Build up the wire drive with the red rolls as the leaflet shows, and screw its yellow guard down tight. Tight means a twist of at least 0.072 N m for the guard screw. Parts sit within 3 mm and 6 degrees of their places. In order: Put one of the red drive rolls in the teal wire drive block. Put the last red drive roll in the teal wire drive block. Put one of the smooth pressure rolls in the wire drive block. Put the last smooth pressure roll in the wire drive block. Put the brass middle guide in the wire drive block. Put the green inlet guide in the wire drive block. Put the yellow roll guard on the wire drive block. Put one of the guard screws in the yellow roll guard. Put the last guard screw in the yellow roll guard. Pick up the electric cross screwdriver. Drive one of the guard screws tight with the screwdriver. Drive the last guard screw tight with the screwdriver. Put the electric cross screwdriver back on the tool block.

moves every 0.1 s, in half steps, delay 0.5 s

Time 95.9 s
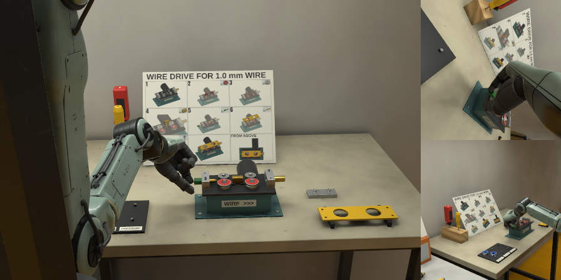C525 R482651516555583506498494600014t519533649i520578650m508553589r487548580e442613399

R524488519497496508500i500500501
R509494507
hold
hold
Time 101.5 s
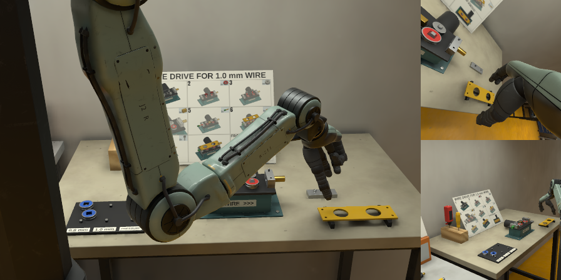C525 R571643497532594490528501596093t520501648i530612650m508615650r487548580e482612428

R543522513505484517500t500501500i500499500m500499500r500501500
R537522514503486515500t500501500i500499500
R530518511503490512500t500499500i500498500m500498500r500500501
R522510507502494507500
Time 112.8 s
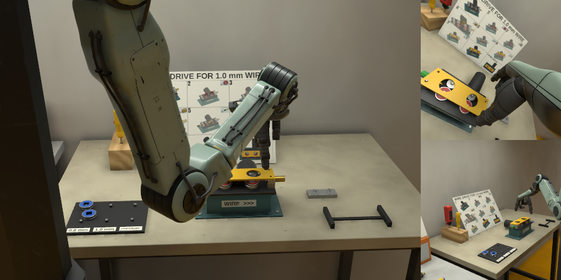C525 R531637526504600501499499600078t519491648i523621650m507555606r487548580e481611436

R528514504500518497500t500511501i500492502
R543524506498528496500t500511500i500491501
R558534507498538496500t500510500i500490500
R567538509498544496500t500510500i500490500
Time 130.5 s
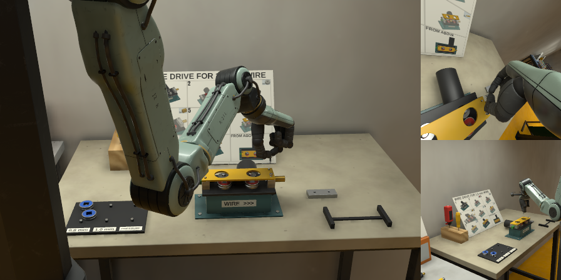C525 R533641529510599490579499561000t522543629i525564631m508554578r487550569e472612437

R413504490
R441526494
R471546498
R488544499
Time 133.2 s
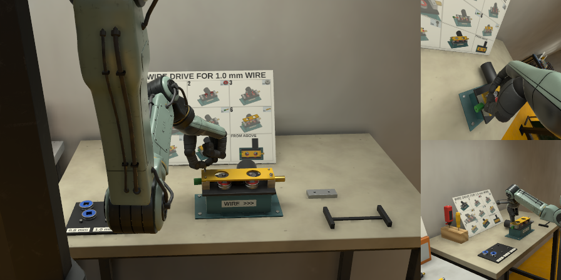C525 R495648526509599489579500561000t522543629i525564631m508554578r487550569e465614428

Rt499500500i500499500
Rt499499500i500501500
hold
Rt500498500i500502500m500500501r500500501
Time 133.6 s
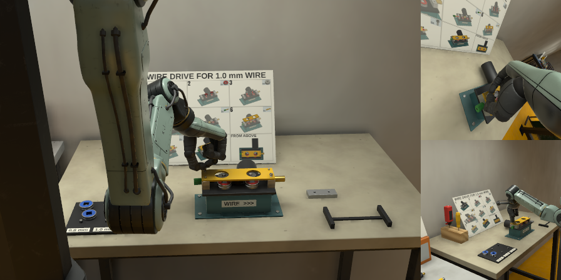C525 R495649526509599489579500561000t523543629i525564631m508554578r487550569e464614427

Rt500495500i499507500m500499506r500499505
Rt500494500i499509500m500500507r500499507
Rt500497500m500500507r500499507
Rm500500506r500499505
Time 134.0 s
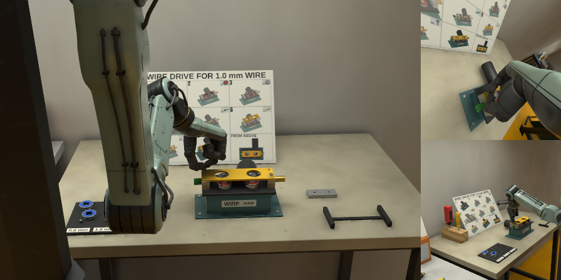C525 R495649526509599489579500561000t522542629i525565631m508554578r487550569e464614427

Rt500502500r500499503
R500492500t500501499
R500476500r500500501
R509458502497500498500
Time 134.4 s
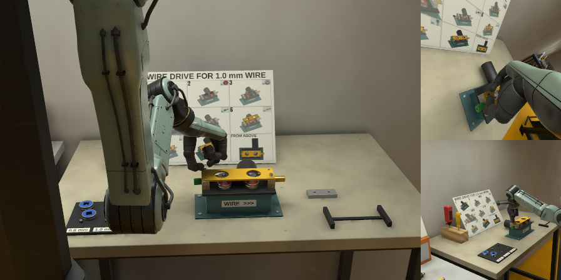C525 R495649526509599489579500561007t522537629i524573631m508553585r487549576e464614427

R523442506491500493500
R539446508484498488500
R554462512478498483500m500500501
R560476514475498480500
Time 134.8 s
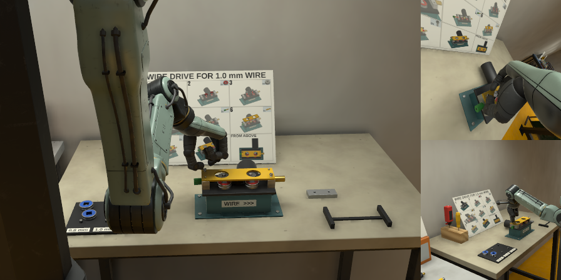C525 R495647526509599489579500561006t522538629i524574631m508553589r487548579e465614428

R561480513475498480500
R554482509476498481500
R544486509482498484500
R532490508487500487500
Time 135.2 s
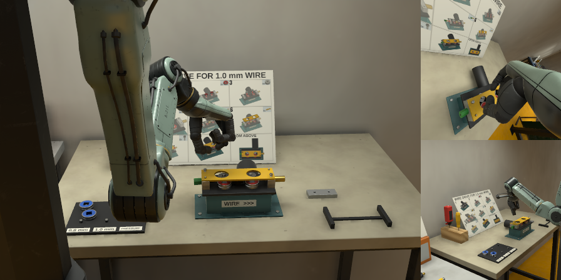C525 R503636528518596479578499562006t522538628i524574631m508553589r487548579e466612438

R520492503492500491500
R512494501497498495500
hold
hold
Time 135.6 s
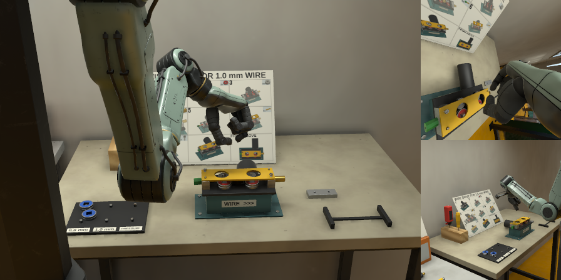C525 R516632530531588463577499564006t522538628i524574631m508553590r487548579e468609448

hold
hold
Rt500499502i499502502
Rt501492510i498512512m499501513r500499506
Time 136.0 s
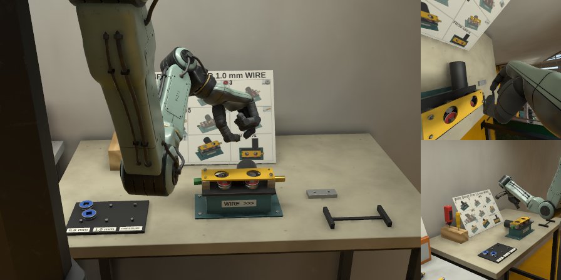C525 R519630530535585460577499564006t522538628i524574631m508553590r487548579e468608450

Rt500474519i499530519m498514538r499503531
Rt501463518i503542514m496548554r498526557
Rt500463508i502531504m498562542r496566555
Rt497475499i504517498m499548517r499566530
Ri503507498m501525501
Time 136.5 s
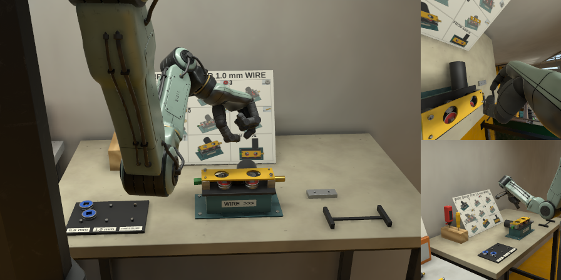C525 R519630530535585460577499564011t522536632i523579636m508552594r487548581e468608450

R500500500m500514500r500517498
Rt499498500r500511499
hold
hold
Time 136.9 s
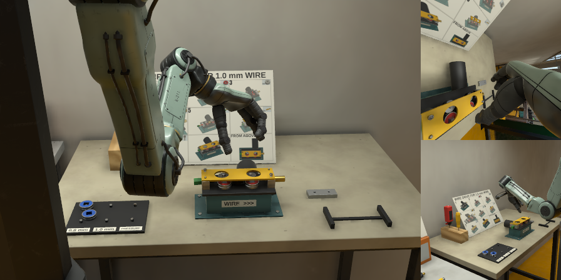C525 R519630530535585460577499564105t522492649i525622650m505612650r483606647e468608450

hold
hold
hold
hold
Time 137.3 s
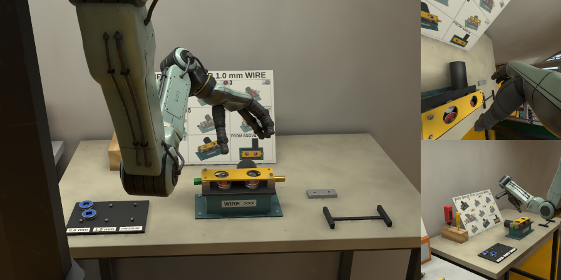C525 R519630530535585460577499564115t519487647i527625649m505626650r484626646e468608450

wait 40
B500500503
B500500508
B500500516
B500500523
R499500502 B500500530
B500500536
B500500542
B500500547
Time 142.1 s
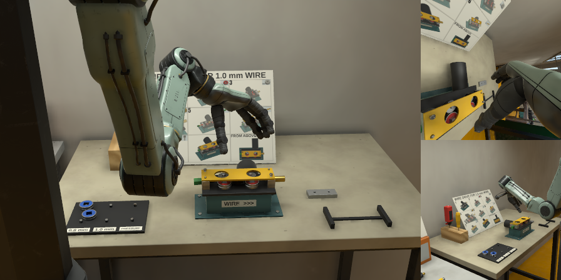C525 R517630531535585461576499565115t519487647i527625649m505626650r484627646e467608451

B500500551
R497500500 B500500556
B500500560
B500500562
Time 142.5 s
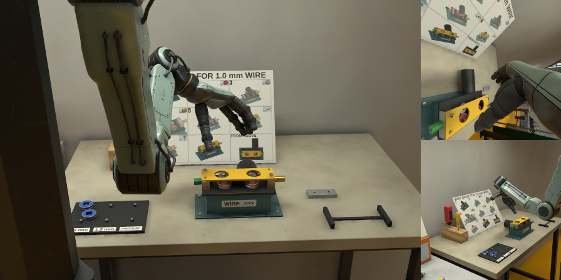C525 R504630538539585464569499572115t519487647i527625649m505626650r484627646e462608453

B500500564
B500500566
B500500567
B500500566
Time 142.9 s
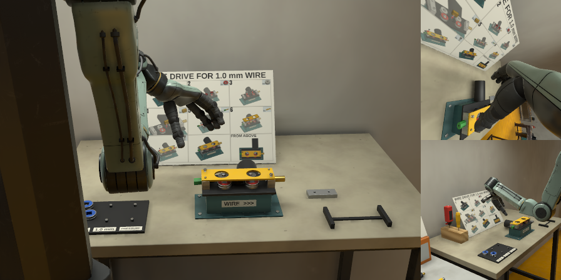C525 R481630545544585471556499583115t519487647i527625649m505626650r484627646e453608454

B500500565
B500500564
B500500562
B500500558
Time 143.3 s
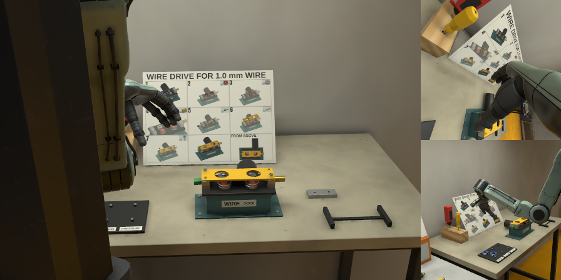C525 R452630548549585481538499592115t519487647i527625649m505626650r484627646e443608454

B500500555
B500500550
B500500546
B500500540
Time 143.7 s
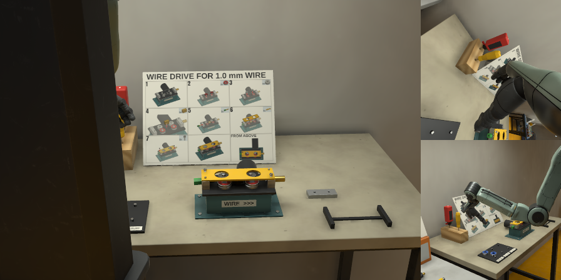C525 R423630546552585491519499598115t519487647i527625649m505626650r484627646e433608452

R503500500 B500500533
B500500527
B500500521
B500500514
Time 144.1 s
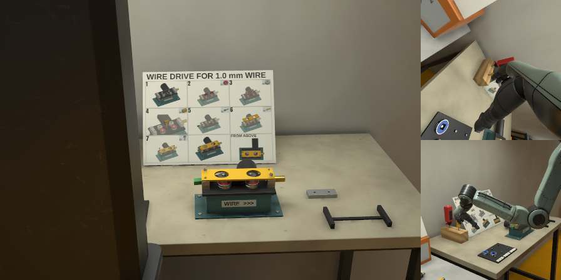C525 R399630540553585500502499600115t519487647i527625649m505626650r484627646e425608449

R502500501 B500500507
hold
hold
hold
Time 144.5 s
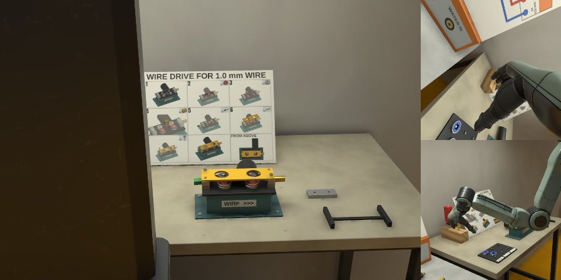C525 R386630534553585505493499600115t519487647i527625649m505626650r484627646e422608446

hold
hold
hold
R500508500e500508500
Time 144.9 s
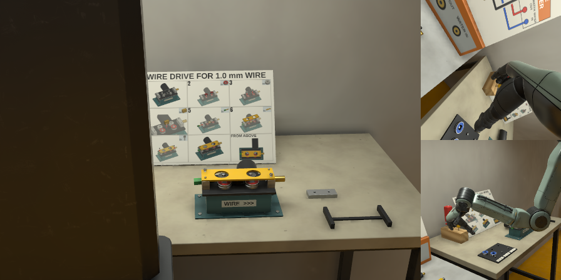C525 R384630533553585506491499600115t519487647i527625649m505626650r484627646e421608446

R500522500e500522500
R500536500e500536500
R500546500e501542498
R500552500e502542497
R500546500e501540498
R498540499e500540500
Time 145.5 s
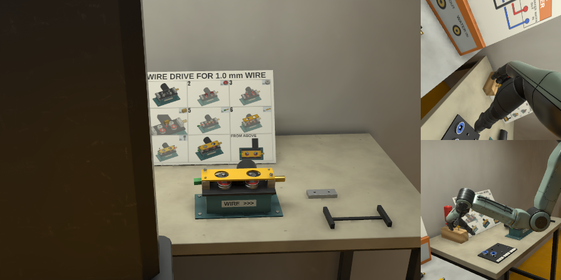C525 R384633533552585506491499600115t519487647i527625649m505626650r484627646e421611446

R498536499e500540500
R500538500e500540500
R500538500e500540500
R500538500e500540500
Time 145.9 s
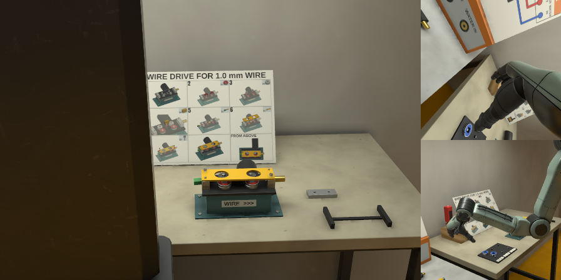C525 R384644533553585506491499600115t519487647i527625649m505626650r484627646e422620446

R500538500e500540500
R500536500e500540500
R500528500e498540503
hold
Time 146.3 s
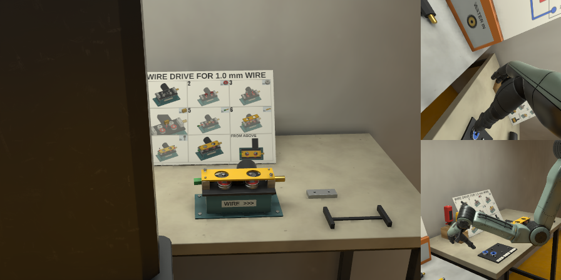C525 R384653533553585506491499600115t519487647i527625649m505626650r484627646e422629446

hold
hold
hold
hold
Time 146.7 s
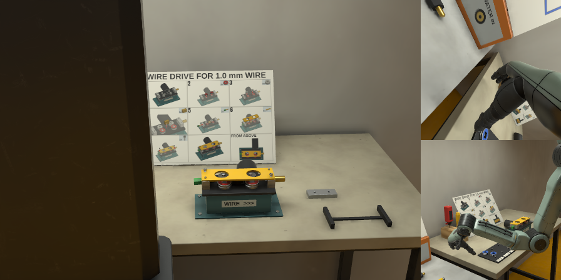C525 R384660533553585506491499600115t519487647i527625649m505626650r484627646e421638446

hold
hold
hold
hold
hold
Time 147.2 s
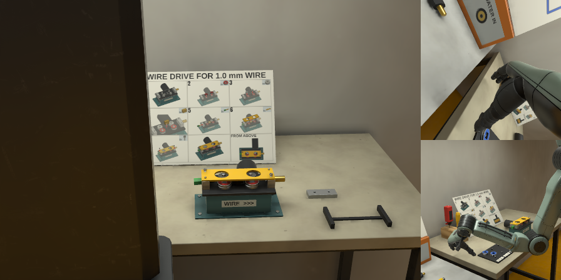C525 R384660533553585506491499600115t519487647i527625649m505626650r484627646e421638446

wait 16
R504492514501498496500t500505501i500497501m500499499r500499500
R511484531501498493500t500508501i500491501m500496499r500495500
R516472551501496488500t500511501i500489501m500492500r500492500
R522462566502494484500t500510500i500489500m500491500r500491500
R525456575504494482500t500510500i500490500m500490500r500490500
R527454579505494481500t500510500i500490500m500490500r500490500
R527454582505492481500t500506500i500494500m500489500r500490500
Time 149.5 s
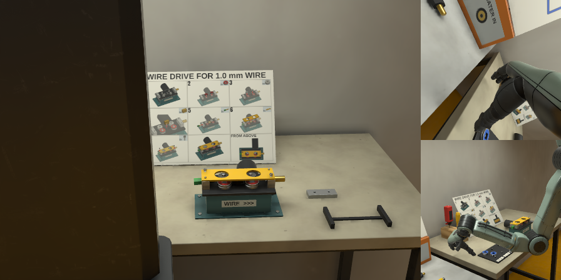C525 R385659535554584507490498599115t520490648i527623649m505625650r484626646e420638448

R525454581505492481500t500506500i500495500m500489500r500490500
R527454579505492481500i500497500m500495500r500495500
R528454581505492481500t500501500i500499500m500500501r500496500
R527454579505492481500t500504500i500496500m500499500
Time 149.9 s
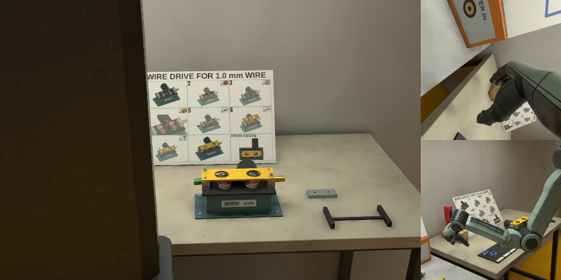C525 R390650551564576510486498599088t520504649i527608650m505613649r484613646e416633458

R527454579505492481500t500501500i500499500r500499500
R527454582505492481500t500502500i500498500
R525456581505492481500t500499500i500501500
R525456578505492481500
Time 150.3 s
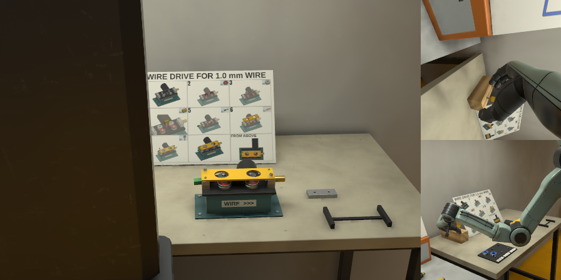C525 R396640569574566516480498598072t520511649i527601650m505602650r484603646e412627468

R526458574505492481500
R522468563504492485500
R517482549504494488500
R509500530503494490500
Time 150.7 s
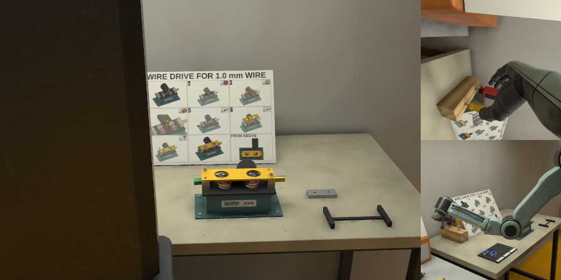C525 R402629588582553521475499597069t520512649i527599650m505601650r484601646e410619480

R503514512502496494500
R499514502502498497500
hold
hold
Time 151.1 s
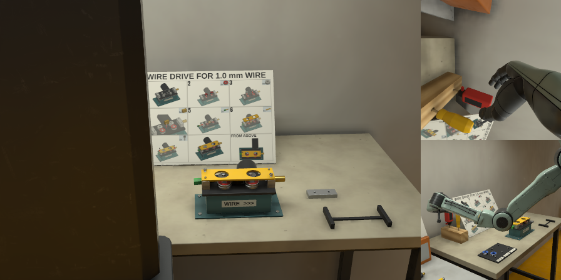C525 R408620603587542526471500596070t520512649i527600650m505601650r484601646e410612488

hold
hold
hold
hold
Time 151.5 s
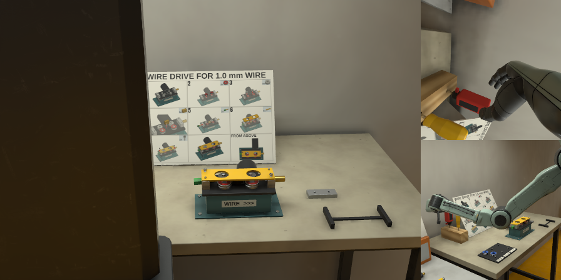C525 R408622606588537529469500595070t520512649i527600650m505601650r484601646e410612488

R512510501500506500500
R523522506500512500500
R533530510500516500500
R536534513499518502500
R536534513499516502500
R534532509500514500500
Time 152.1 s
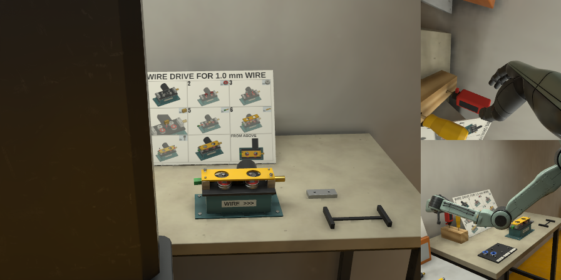C525 R408622606588537528470499595070t520512649i527600650m505601650r484601646e410612488

R529528508500512500500
R528526509500510500500
R523522506500508500500
R518516504500506500500
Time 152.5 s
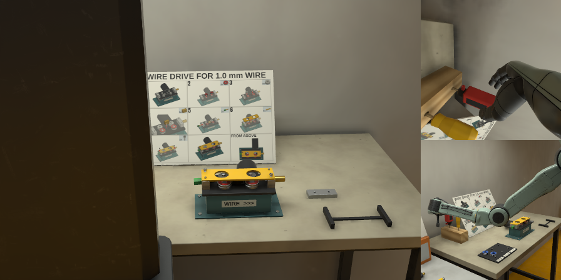C525 R416629608591538517482500598070t520512649i527600650m505601650r484601646e411607493

hold
hold
Rt500502500i500498500m500498500r500498500
R500500500t500505500i500495500m500495500r500495500
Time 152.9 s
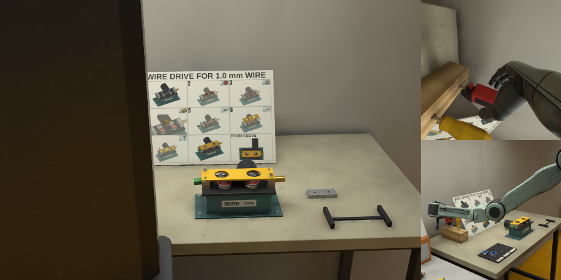C525 R423635610592537508491500600070t520512649i527600650m505601650r484601646e411602498

Ri500495500
Rt500504500i500495500m500495500r500495500
Rt500504500i500495500m500495500r500495500
Rt500504500i500495500m500495500r500495500
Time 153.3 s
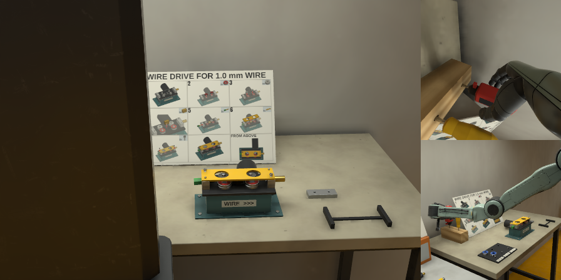C525 R424637610593537506493500600070t520512649i527600650m505601650r484601646e411601499

Rt500504500i500495500m500495500r499495500
Rt500504500i500495500m500495500r499495500
Rt500504500i500495500m500495500r500495500
Rt499504500i500495500m500495500r500495500
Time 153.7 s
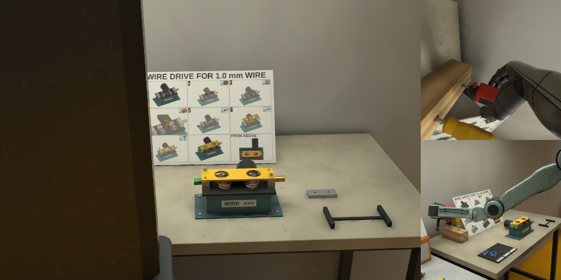C525 R424637610593537507493500600059t520517649i527594650m505595650r484595646e411601499

Rt499504500i500495500m500495500r500495500
Rt500504500i500495500m500495500r500495500
Rt500499500i501500500m500495500r500495500
Rt500507499i500497499m500499500r500495500
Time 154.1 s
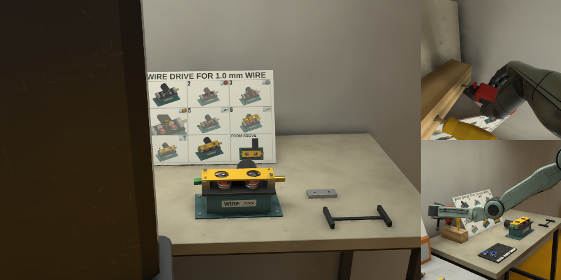C525 R424637610593537507493500600047t520522649i527587650m505588650r483589646e411601499

Rt501521495i500490497m500497498r500497499
Rt503534490i499483495m500493497r501496499
Rt503536489i499481495m501491497r501494498
Ri499480494m501490497r500494498
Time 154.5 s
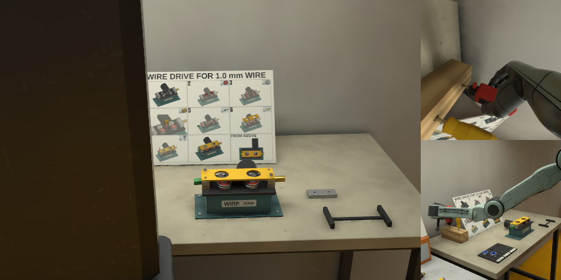C525 R424637610593537507493500600039t519524649i527583650m505583650r484583646e411601499

Rt503535489
hold
Rm500491497r501495499
R500496500
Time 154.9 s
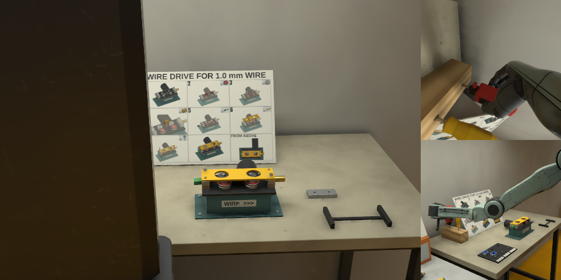C525 R424637610593537506493500600036t520527648i527582650m505582649r484581646e411601499

R500482500
R499460502
R499428502
R500406500
R502394497
R508392493500502500500
R521398483500506500500
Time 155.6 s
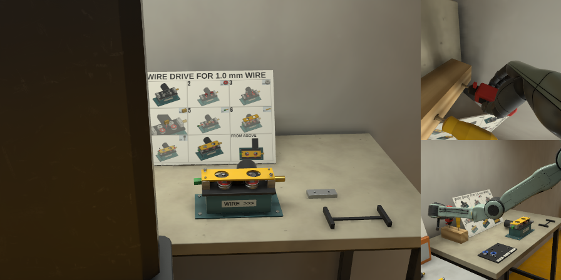C525 R424634610593537506493501600036t520527648i527582650m505582649r484581646e411602498

R537408473501510498500
R553428458500512500500
R568450446500516500500t500535489r500495499
R578474439500520497500
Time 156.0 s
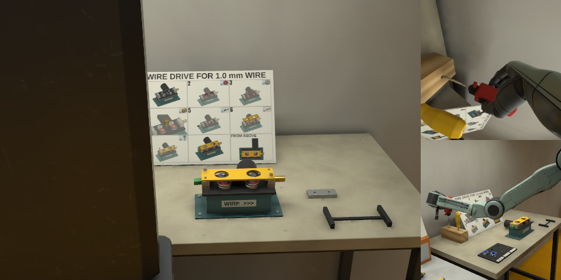C525 R424614610592538507493500600036t521527648i527582650m505581649r484580646e411601499

R581492436500520497500
R582504435498520499500
R582508435498522499500
R582510435498522499500
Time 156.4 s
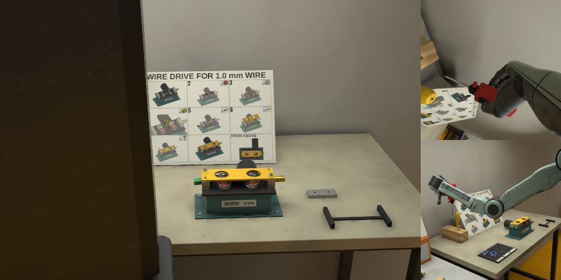C525 R434596602592539500500500600036t521527648i527582650m505581649r484580646e415604499

R582510435498520499500
R581508436498520499500
R581508436498520499500t499535489i500480494
R583510436498520499500
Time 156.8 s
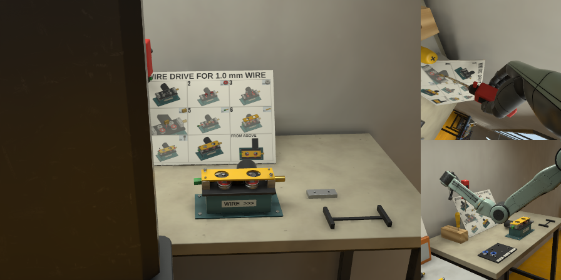C525 R452595588592538487514500599036t521527649i527582650m505581649r484580646e423612494

R583510436500520497500
R582508435501520498500
R582508435500520500500
R581508436498520499500
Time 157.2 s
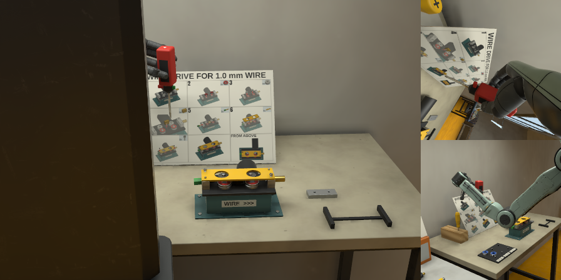C525 R470597573589538474528501596036t521527649i527582650m505581649r484580646e431619489

R581508436498520499500
R582508435498520499500t498535489r501494498
R582508435500518500500
R582508435500518500500
